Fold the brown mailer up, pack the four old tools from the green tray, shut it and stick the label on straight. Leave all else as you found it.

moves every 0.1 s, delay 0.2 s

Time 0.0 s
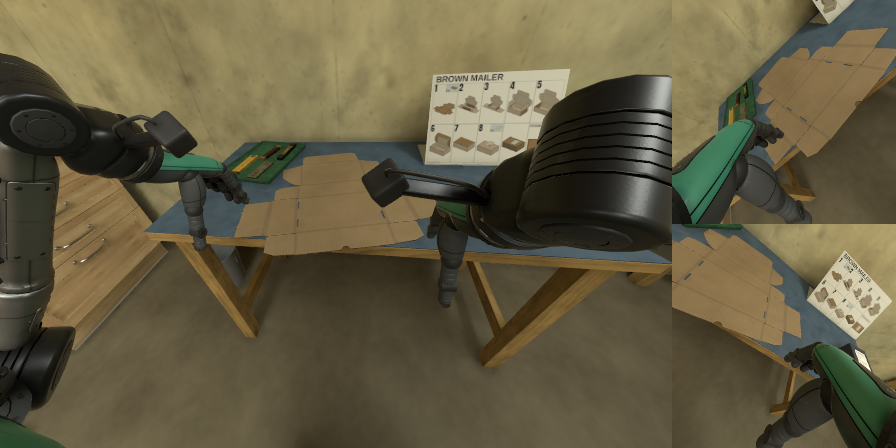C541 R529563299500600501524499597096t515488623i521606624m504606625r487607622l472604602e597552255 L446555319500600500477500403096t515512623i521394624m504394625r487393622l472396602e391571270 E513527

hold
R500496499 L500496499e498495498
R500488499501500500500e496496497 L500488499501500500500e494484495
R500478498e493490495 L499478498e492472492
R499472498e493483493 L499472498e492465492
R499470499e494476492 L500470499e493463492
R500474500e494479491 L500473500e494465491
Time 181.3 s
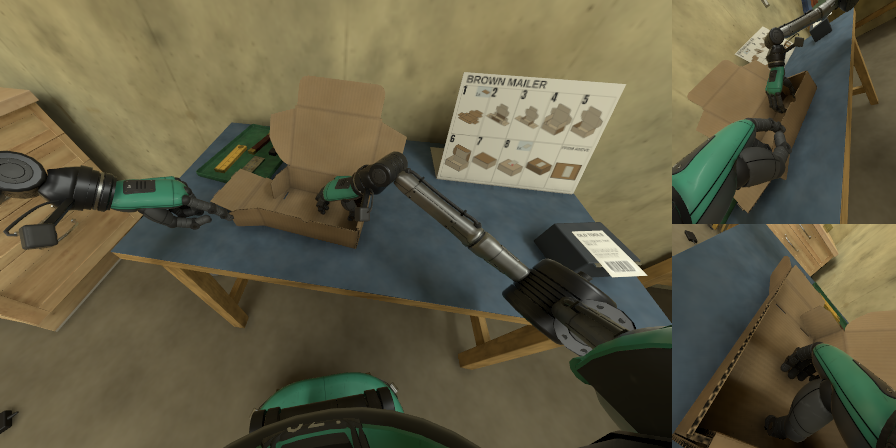C551 R499614351504598517407498537059t514510624i521586626m504583625r488588621l473588609e579580279 L428588318518598509413521455000t532422594i529390622m505459564r490463559l478463554e372556227 E491543

R518510486499490502500t502496501m500502501
R520510484499490501500t503491501i501499500m500502500
R521511484499490501500t504489501
R521511484499490501500t504489501i500501500
R521511485498490501500t504489501i500502500m500501500
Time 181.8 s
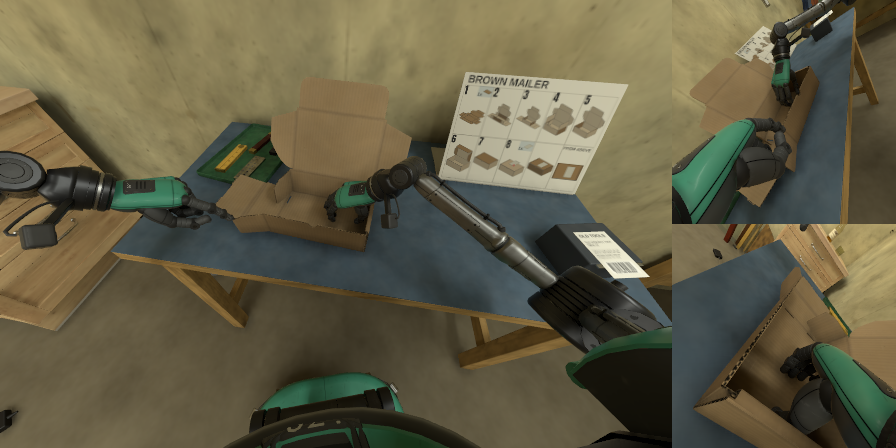C551 R507614345500598517402497522049t511520623i521584625m504585625r488588621l473588609e587579275 L428588318518598509413521455000t532422594i529390622m505459564r490463559l478463554e373556226 E491543

R521511484498490501500
R519511485498490501500t505489501
R514511489
hold
hold
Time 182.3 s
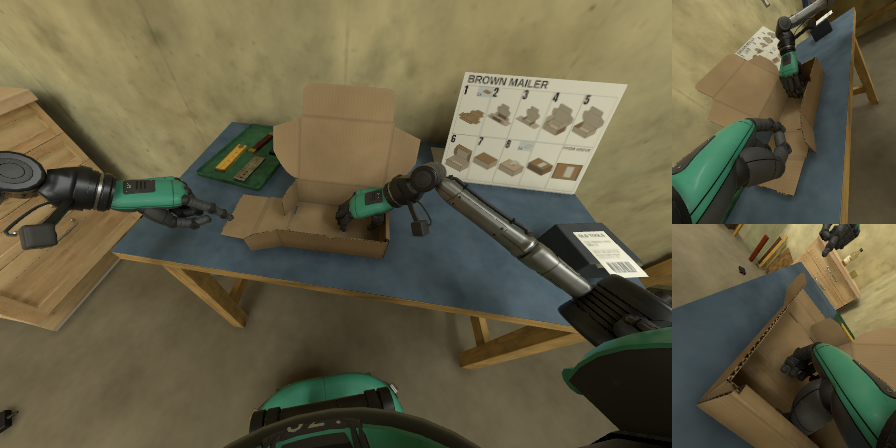C551 R514614338497599517400496505052t509519623i520585625m504586625r488588621l473588609e594576270 L428588318518598509413521455000t532422594i529390622m505459564r490463559l478463554e373556227 E491543

hold
Rt506491501
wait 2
R503512499
R503515499
R503517499
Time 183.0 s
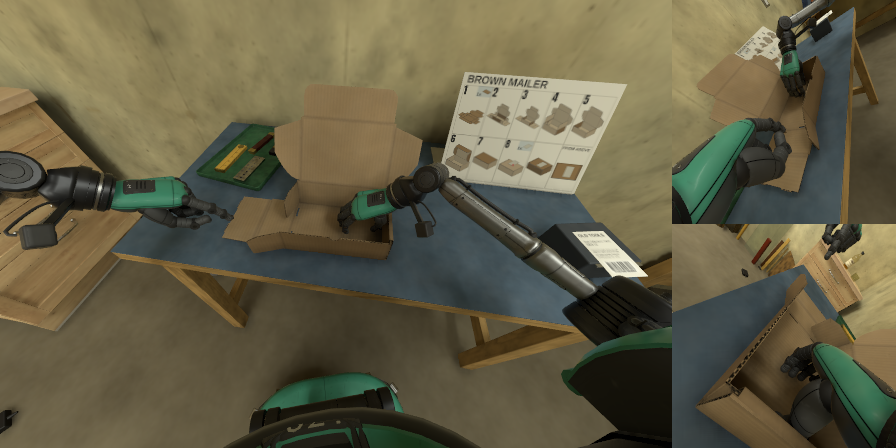C551 R515614337497599517400496505055t509515623i520585625m504586625r488588621l473588609e595576269 L428588318518598509413521455000t532422594i529390622m505459564r490463559l478463554e373556227 E491543

R503519499t506493502
R503520500
R503521500
R504522500
hold
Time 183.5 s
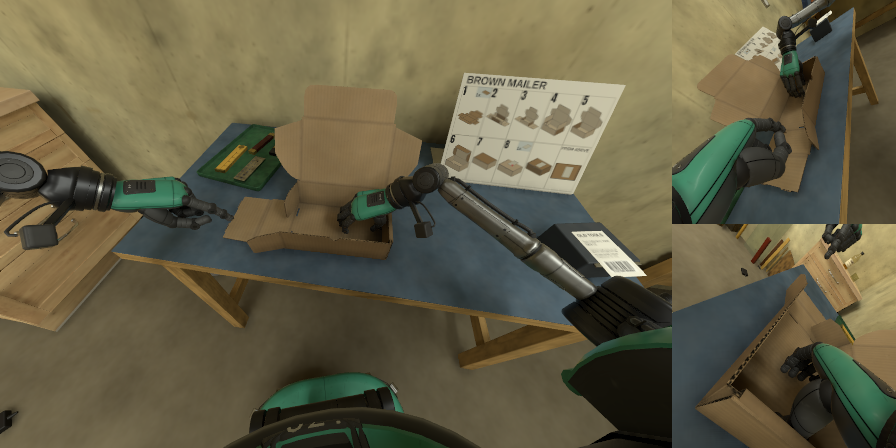C551 R515614338497598517400496505056t509515623i520585625m504586625r488588621l473588609e595576270 L428588318518598510413521455000t532422594i529390622m505459564r490463559l478463554e373556227 E491543

hold
L510505526498503500500
L521509548497506500500
L530511562497508500500
L530511561497507501500
L528513558497507501500
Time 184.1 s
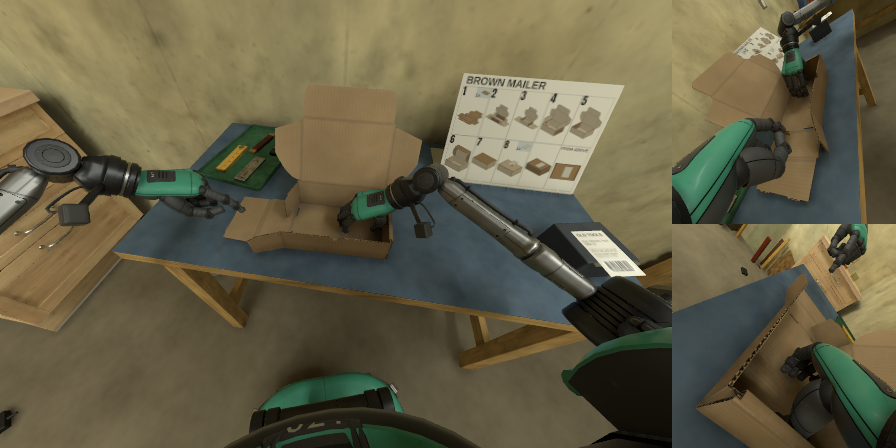C551 R515614338498598518400497505056t508515623i520585625m504586625r488588621l473588609e595576270 L433590329519598506411520459000t532422594i529390622m505459564r490463559l478463554e378562238 E491543

L525517551497506501500
R503521500 L519526533
L512535514500499501500e512506507
L509539500500495501500
L511536493500490501500
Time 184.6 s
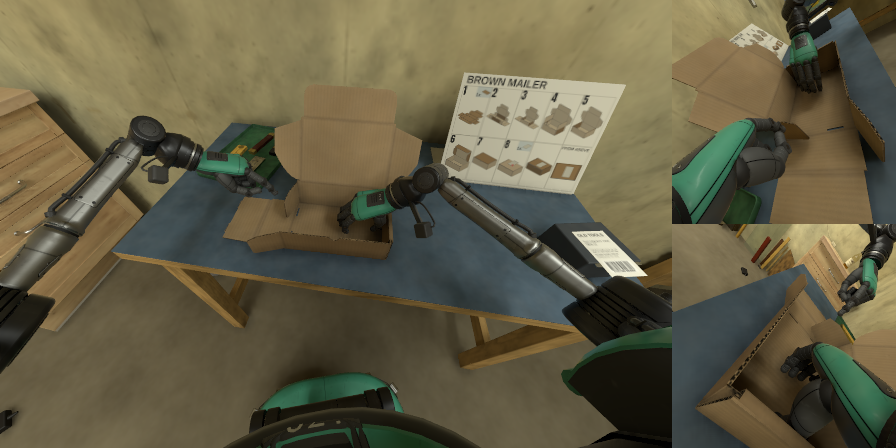C551 R515614338498598518400497505055t509515623i520585625m504586625r488588621l473588609e595576270 L444598350519598500407518467000t532422594i529390622m505459564r490463559l478463554e397566265 E491543

L521526487498481501500
L531514482497473501500
R504521500 L539506482497468501500i500499499
L542503487498467500500i500500499
L542503495500467499500
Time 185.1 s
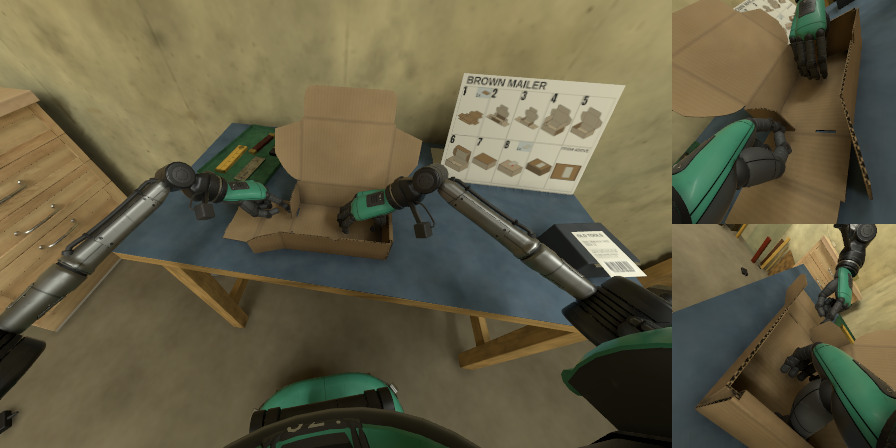C551 R515614338498598518400497505056t509515623i520585625m504586625r488588621l473588609e595576270 L454611344516599502421515440000t532422594i529390622m505459564r490463559l478463554e394573256 E491543

L540503501502469499500
L536505508505473499500i500500501
L530505513507478500500i500501501
L518505511505486501500i500499500
L506500506501495501500
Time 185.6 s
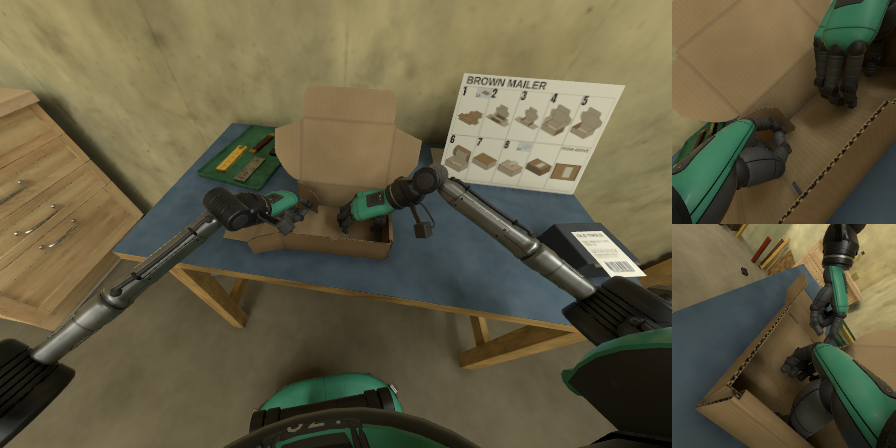C551 R515614338498598518400497505056t509515623i520585625m504586625r488588621l473588609e595576270 L473613342514598514461518410000t532422594i529391622m505459564r490463559l478463554e399581251 E491543

L493486499498502501500
L486468496497507501500
L482458496495512502500
L481457498493516504500
L473465500493521505500
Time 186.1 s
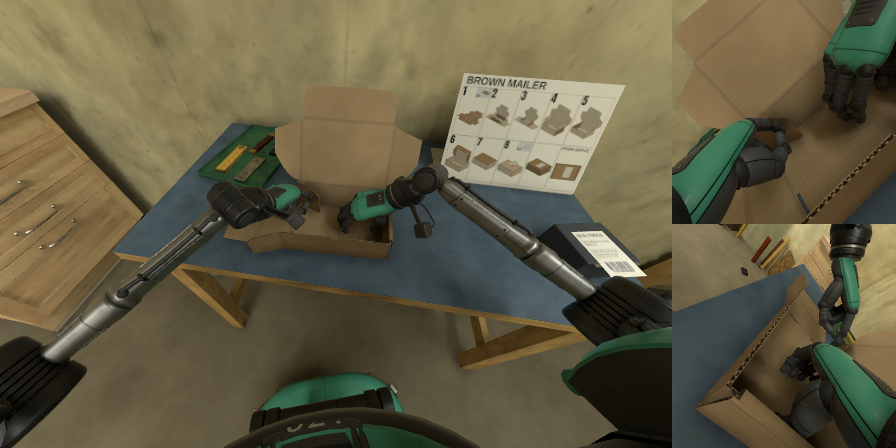C551 R515614338498598518400497505056t509515623i520585625m504586625r488588621l473588609e595576270 L473605342512598515463519409000t532422594i529390622m505459564r490463559l478463554e402582252 E491543

L463475499494527506500
L450486497495533507500
L442494495496537507500
L440501489497535506500
L443506483497530506500
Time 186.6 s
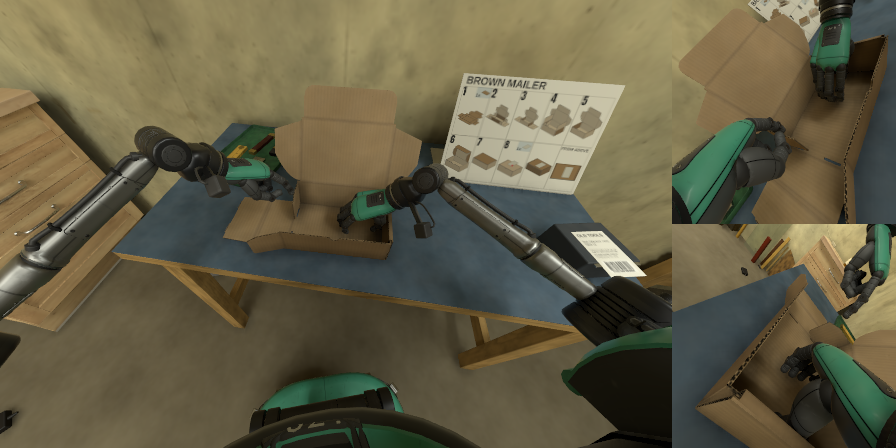C551 R515614338498598518400497505056t509515623i520585625m504586625r488588621l473588609e595576270 L454591338505600503426506433000t532422594i529390621m505459564r490463559l478463554e391569256 E491543

L448511474497523505500
L454515469498517504500
L467519466500511505500
L483521468503507507500
L506524473508503509500
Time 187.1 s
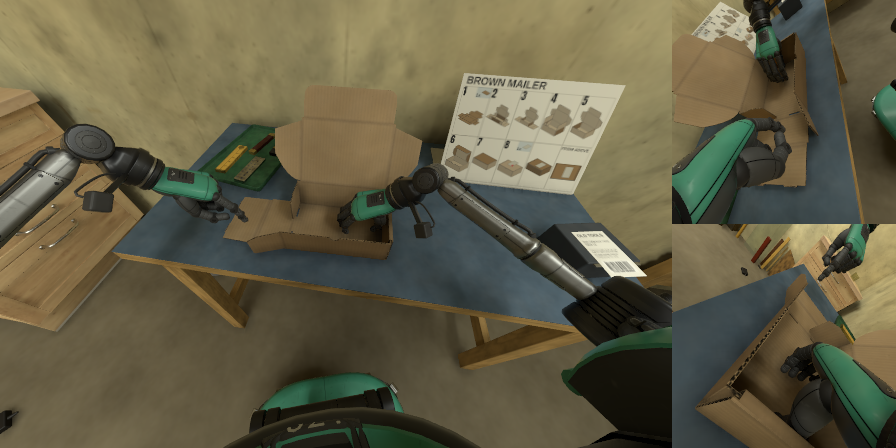C551 R515614338498598518400497505056t509515623i520585625m504586625r488588621l473588609e595576270 L428595326497600501405497469000t532422594i529390621m505459564r490463559l478463554e381562247 E491543

L524526479512500510500
L529525488513498507500
L523522501511498503500
L510518522506500495500
L501513539502502488500
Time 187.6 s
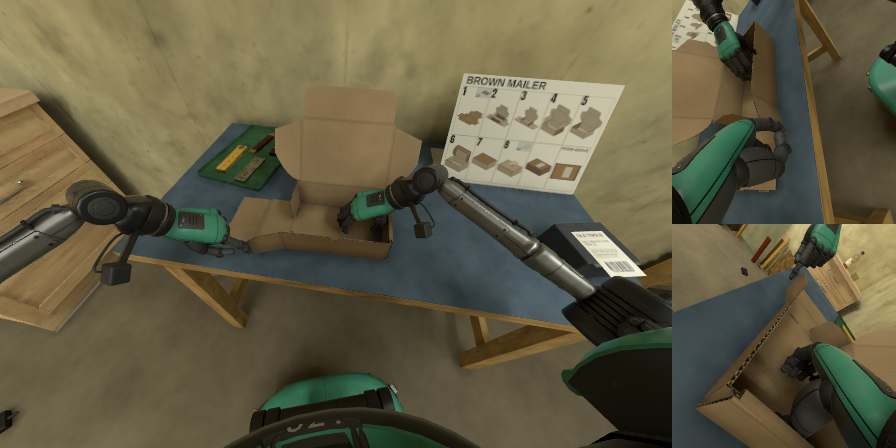C551 R515614338498598518400497505055t509515623i520585625m504586625r488588621l473588609e595576270 L433606315484597518406490469000t532422594i529390621m505459564r490463559l478463554e375560232 E491543

L503507549497505486500
L513503549493510488500
L526499545491517493500
L535498538491523497500
L543499528490527500500
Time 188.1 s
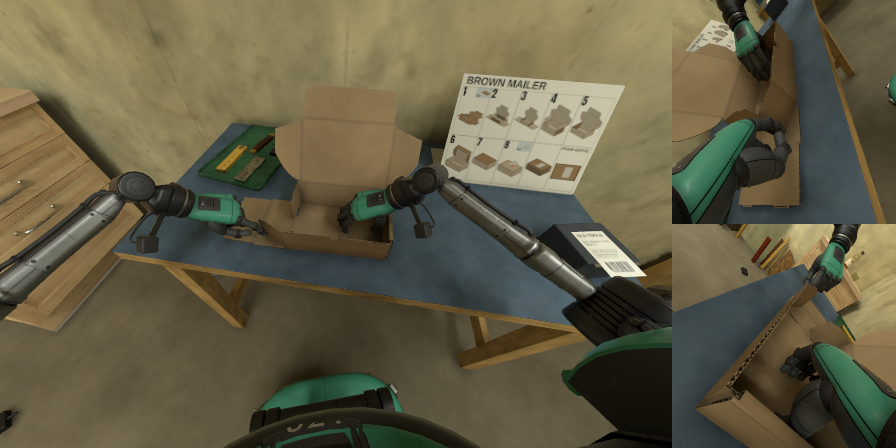C551 R515614338498598518400497505056t509514623i520585625m504586625r488588621l473588609e595576270 L439610334503599516403506478000t532422594i529391622m505459564r490463559l478463554e384569243 E491543

L547500517488528503500
L546501503486524507500
L541500491485519510500
L532499481487513514500
L523498478490509515500i501497499
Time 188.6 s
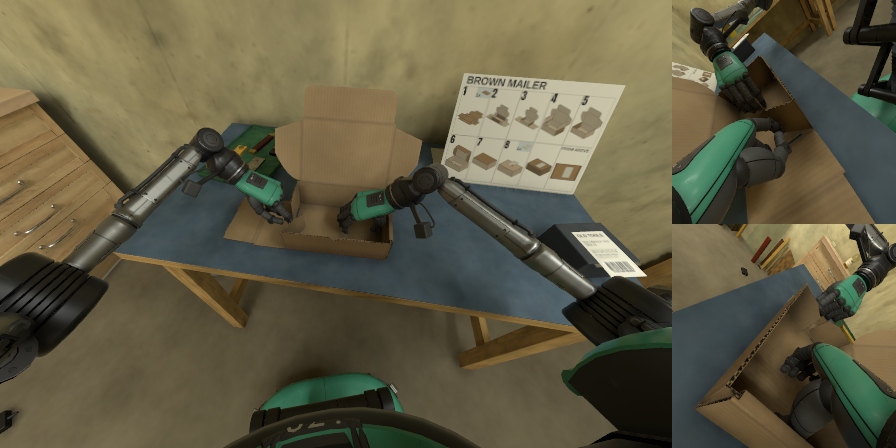C551 R515614338498598518400497505056t509515623i520585625m504586625r488588621l473588609e595576270 L459609340501600494402503521000t532422594i528391622m505459564r490463559l478463554e408567273 E491543

L512499485494505511500
L504498496498501504500i502497498
L495488508504497496500i503495498
R504521500498499501500 L488474517509493490500i504494497
L484463519509491489500i505496498e476492493
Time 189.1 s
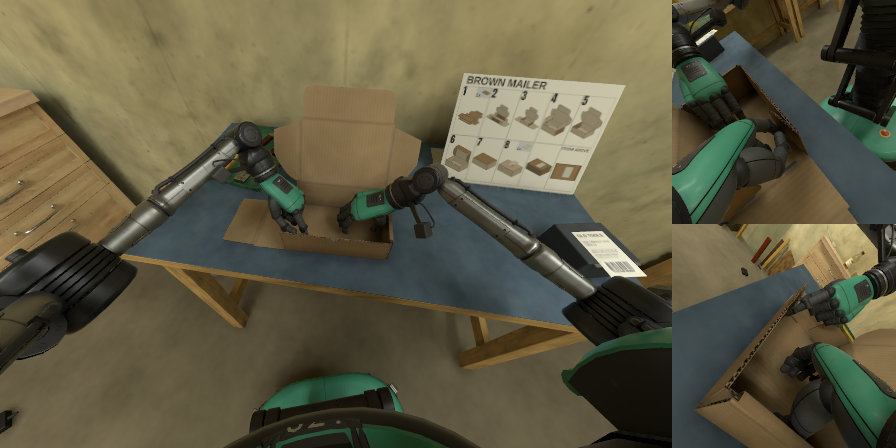C551 R515614338498598517400497505056t509514623i521585625m504586625r488588621l473588609e595576270 L466607333484597484405489530000t532422594i525393622m505459564r490463559l478463554e416564278 E491543

L482462516506491491500
L475468516504493494500
L465478520503494497500i500501501
L454493524503495499500i498502502
L448507525503496499500
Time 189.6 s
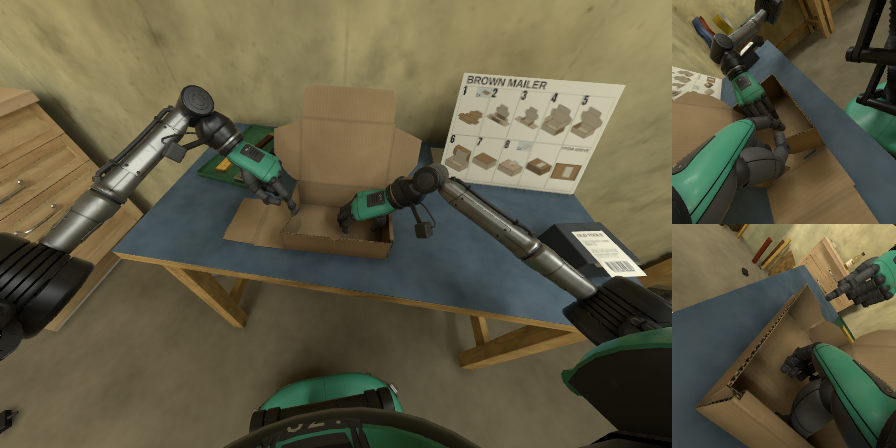C551 R515614338498598518400497504056t509515623i520585625m504586625r488588621l473588609e595576270 L457590341500600496401501517000t532422594i531387620m505459564r490463559l478463554e407561276 E491543

L448527519502496496500i499502501
L455541511500496493500
L472534505499497494500
L489515504
hold
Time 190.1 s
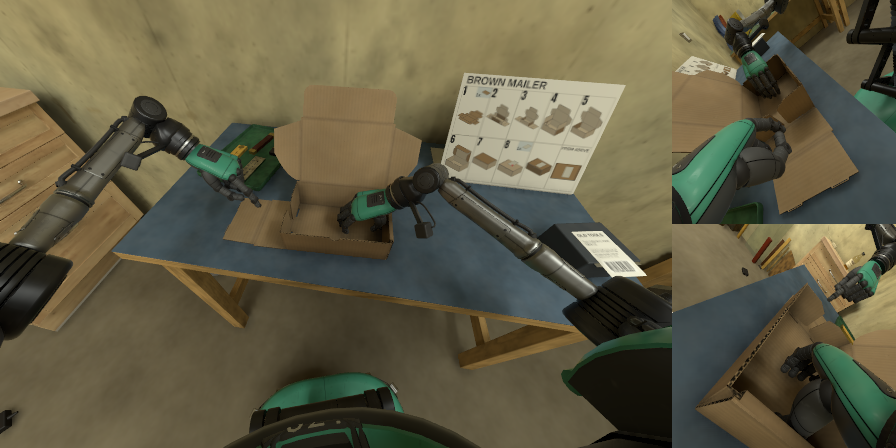C551 R515614338498598518400497504056t509515623i520585625m504586625r488588621l473588609e595576270 L433598349508600499401508510000t532422594i529390622m505459564r490463559l478463554e403559274 E491543

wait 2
L501502503
hold
L501503504
hold
L501503504
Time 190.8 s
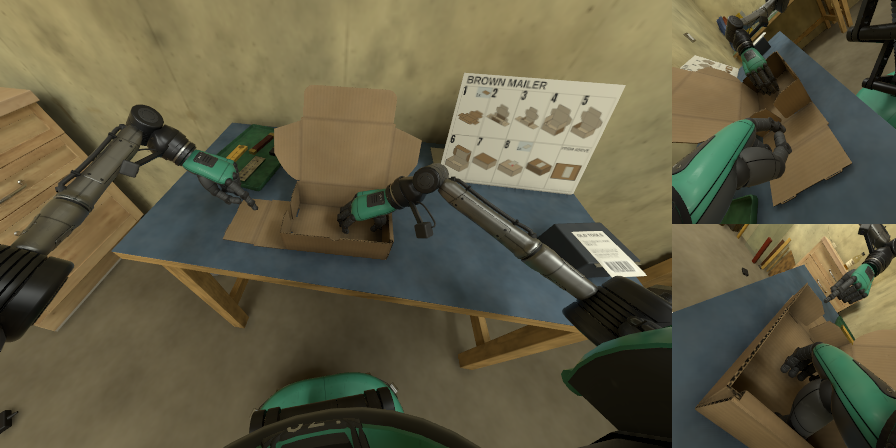C551 R515614338498598518400497504056t509515623i520585625m504586625r488588621l473588609e595576270 L432600349509600500401509509000t532422594i529390622m505459564r490463559l478463554e403559274 E491543

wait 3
Lt500500501i499500500
Lt500510511i497500500m500500501
Lt496534527i492502501m500499504r500499501l500500501
Lt489565530i490503502m501500506r500498504l500499502
Lt486575517i491504502m501498508r500499505l501499503
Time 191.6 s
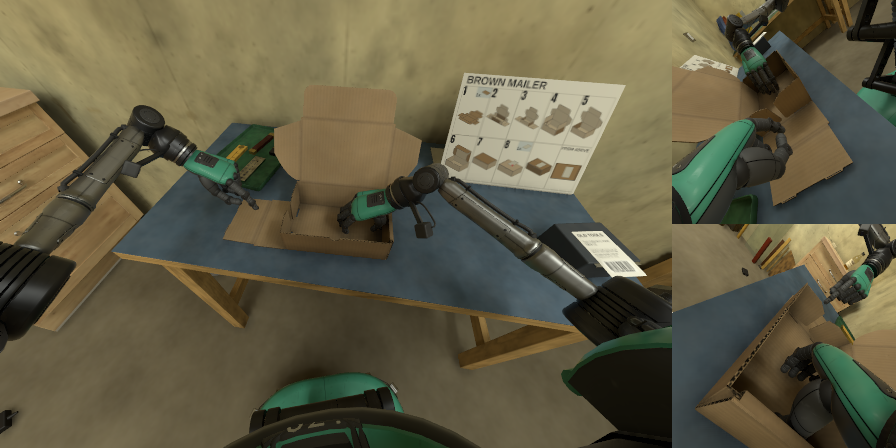C551 R515614338498598518400497504056t509515623i520585625m504586625r488588621l473588609e595576270 L432600349509600500401509509000t533427601i527390622m505459564r490463559l478463554e403559274 E491543

Lt487556503i494503501m501497507r500498506l501499504
Lt492531496
Lt496512497m500499502l500499502
hold
hold
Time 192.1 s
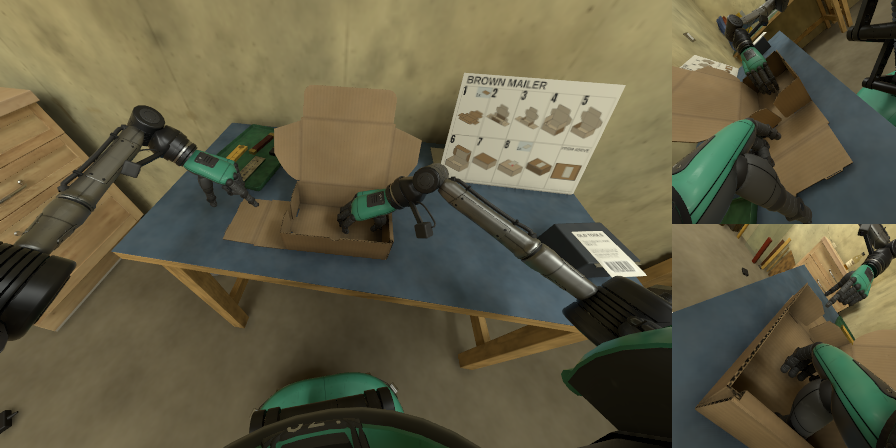C551 R515614338498598518400497504056t509515623i520585625m504586625r488588621l473588609e595576270 L432600349509600500401509509069t516510624i516394624m507456574r490460566l479462559e403559274 E491543

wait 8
L500503503i500503501
L500509503t500496501i500507502
L500516503t500493501i500509501
L501520502t500489501i500508501
L501520502i500507500
L500520503t500491499i500510493
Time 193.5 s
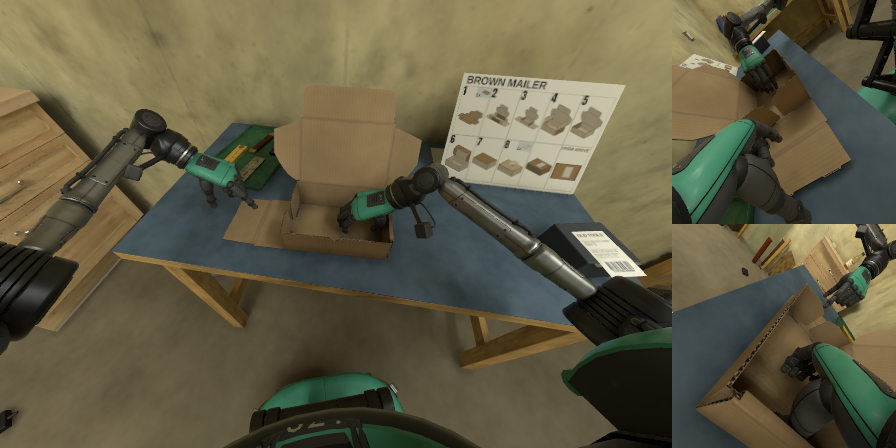C551 R515614338498598518400497504056t509515623i520585625m504586625r488588621l473588609e595576270 L432603349509600500401509509064t515508624i516401625m506457575r490460566l479461559e404560274 E491543

L499520503499499500500t500490494i500512488
L500520502t500488486i500512483
L500519502t500489484i499504492
L500513503t499496491i500503494
L500507503t500499497i500499500
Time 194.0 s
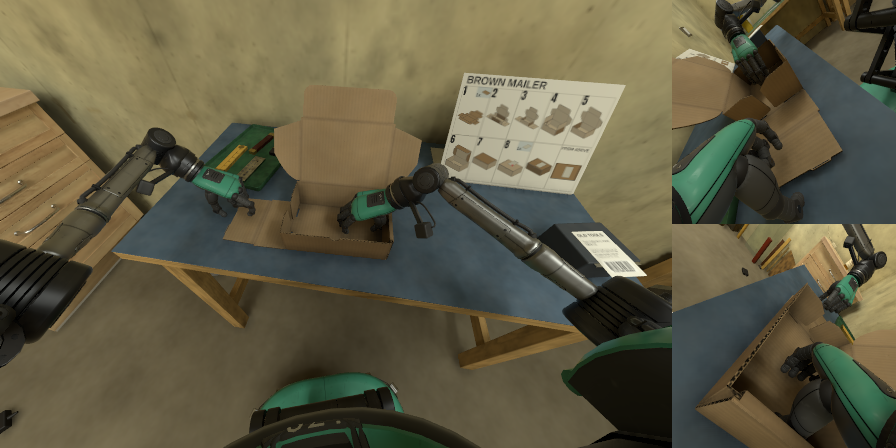C551 R515614338498598518400497504056t509515623i520585625m504586625r488588621l473588609e595576270 L432612349509600499401509508037t516490618i516419613m506457575r490460566l479461559e406562274 E491543

Lt500495500i501506499m500500498r500500499l500500499
Lt501498498i501502499m499500500r500500501l501500500
Lt501494498i501505498m500500499r500500499
Lt501500498i500499499m500500501r500500501l500500501
Lt500501499
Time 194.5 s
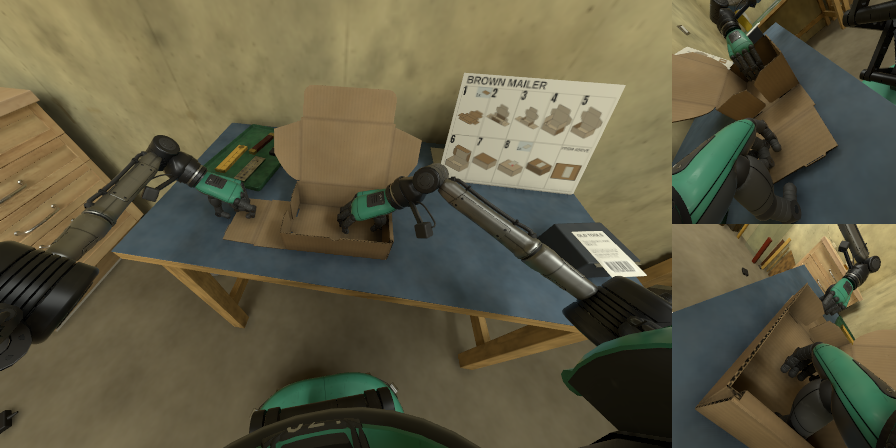C551 R515614338498598518400497504056t509515623i520585625m504586625r488588621l473588609e595576270 L432615349509600499401509508027t516483609i516425608m506457574r490460566l479461559e407563275 E491543

L501503502
hold
L501504503i500499500
L501504503
L506503502
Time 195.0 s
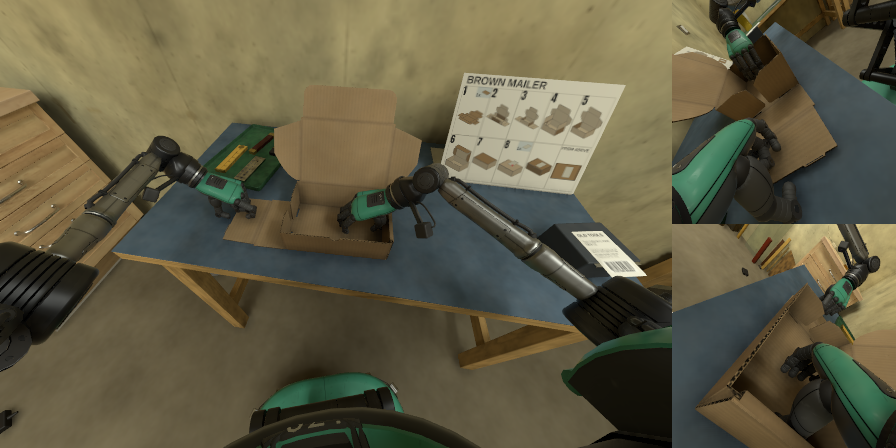C551 R515614338498598518400497504056t509515623i520585625m504586625r488588621l473588609e595576270 L432616349509600499401509508027t516483607i516424607m506457574r490460566l478461560e407563274 E491543

L510503501
L513503501
L512503502
L509502502500500500500
hold
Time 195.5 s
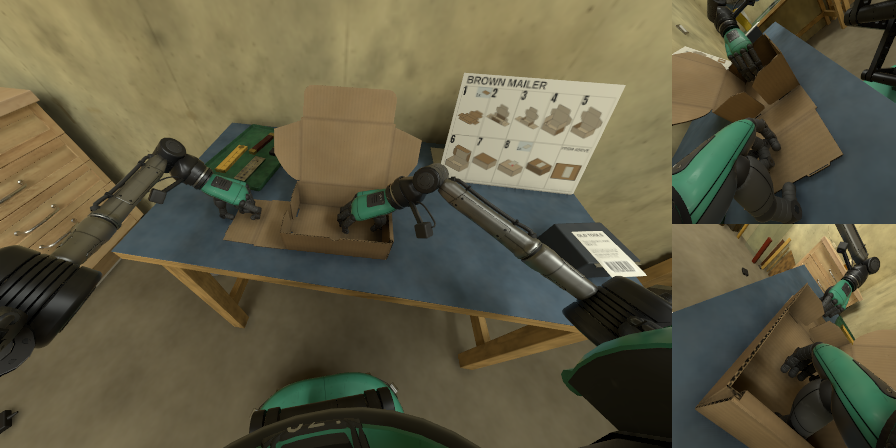C551 R515614338498598518400497504056t509515623i520585625m504586625r488588621l473588609e595576270 L435616349509600499401509508029t516484607i516423607m506457574r490460566l478461560e408564274 E491543

Lt500497499
hold
Lt500496499
L502500503499500498500
L504498503499500495500t500495498
L506496503499500492500
L507494502499500489500
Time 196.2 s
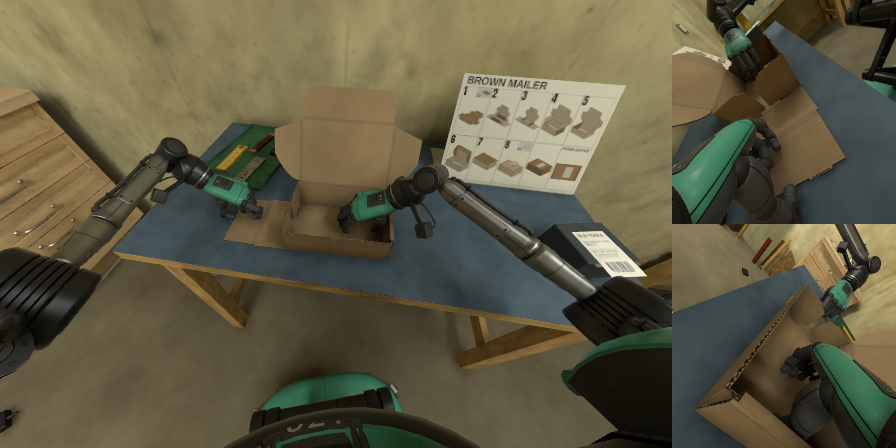C551 R515614338498598518400497504056t509514623i520584625m504586625r488588621l473588609e596576270 L436616349509600499401509508030t516485608i516423607m506457574r490460566l478461560e408565274 E491543

L507492502499501488500t499495497
L507491502499501487500t499494497
L508490502498500487500
L510489502498499488500
L512487502499499489500t499495497
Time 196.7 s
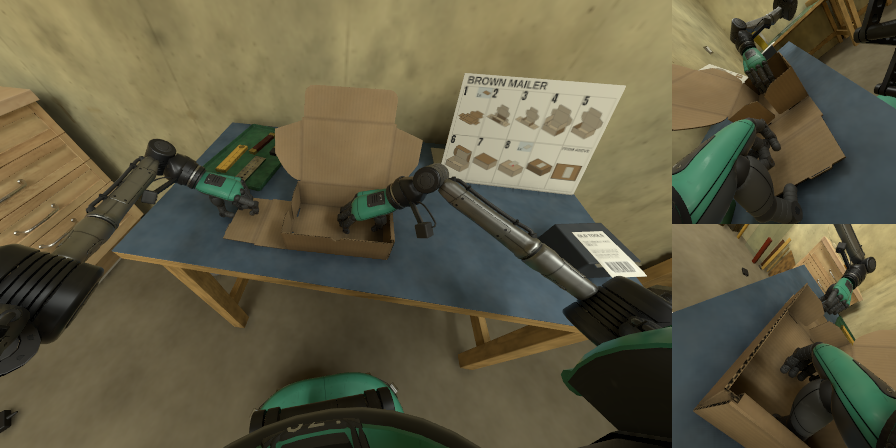C551 R515614338498598518400497504057t509513623i520584625m504586625r488588621l473588609e596576270 L436612349526597498404526508030t516485608i516423607m506457574r490460566l478461560e409564275 E491543

L516485502499500490500
L521483501499501491500
L529484501499502492500
L534482500499501494500
L536476500t500501500
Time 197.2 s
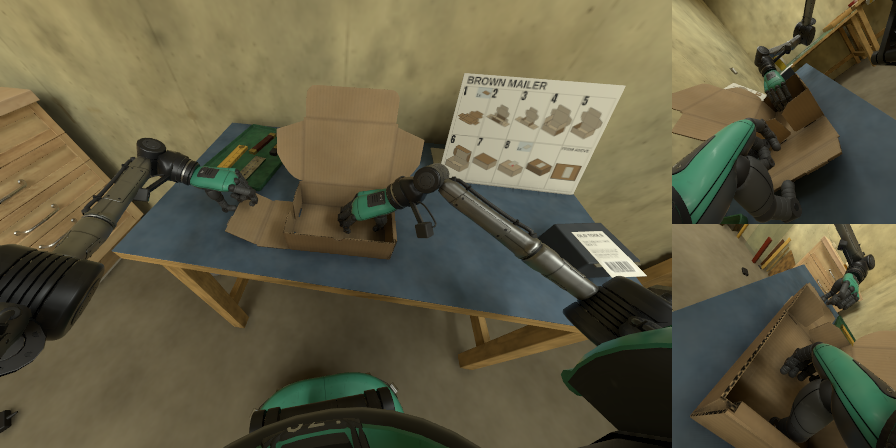C551 R515614338498598518400497505059t508509624i520582625m504586625r488588621l473588609e596576270 L440604349542591497410542506025t516481605i516423607m506457574r490460566l478461560e409564275 E491543

L532464501t500502500
L533463500t500503501e499500499
L538469499e502500501
L543477499500500499500t500502500e506503502
L548487498e511506502
